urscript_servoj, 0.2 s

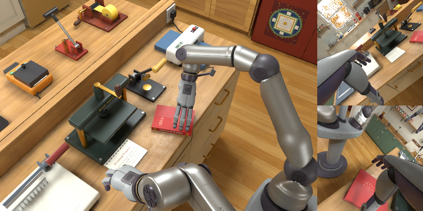R joints 8 33 74 15 82 -115, 479 -299 71, 5 1 -100, -25 97 0, 106, tips 17 -32 124, 31 134 124, 6 135 125, -20 135 121. L joints -30 2 103 -32 52 26, 449 176 290, 0 0 -100, -97 23 0, 106, tips 17 12 136, 28 -115 137, 6 -116 138, -18 -116 134. Camera 238 449 1070, 28 -57 -77, -90 -44 0
servoj([0.1367, 0.5764, 1.2951, 0.2691, 1.4310, -2.0148]) # right
rq_move(0) # right
set_thumb([0.017, -0.032, 0.124]) # right
set_index([0.031, 0.134, 0.124]) # right
set_middle([0.006, 0.135, 0.125]) # right
set_ring([-0.020, 0.135, 0.121]) # right
servoj([-0.5319, 0.0314, 1.7965, -0.5651, 0.9005, 0.4481]) # left
rq_move(0) # left
set_thumb([0.017, 0.012, 0.136]) # left
set_index([0.028, -0.115, 0.137]) # left
set_middle([0.006, -0.116, 0.138]) # left
set_ring([-0.018, -0.116, 0.134]) # left

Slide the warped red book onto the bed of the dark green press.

servoj([0.1439, 0.5935, 1.3088, 0.2687, 1.4023, -2.0275]) # right
set_thumb([0.017, -0.028, 0.127]) # right
set_index([0.031, 0.131, 0.125]) # right
set_middle([0.005, 0.133, 0.126]) # right
set_ring([-0.019, 0.131, 0.124]) # right
